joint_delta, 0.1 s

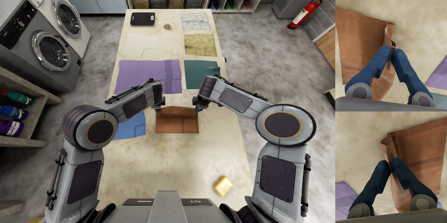R joints 118 11 40 78 53 -39 -114, 455 -167 916, -7 0 -100, -100 1 7, 2. L joints 119 -9 34 70 38 -48 -94, 455 57 916, -6 0 -100, 100 0 -6, 1. Torso joints 464. Base. Head 0 69. Camera 216 0 1481, 36 0 -93, 0 -100 0

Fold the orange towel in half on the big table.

R488514505536495520517498 L489509509530498517511499
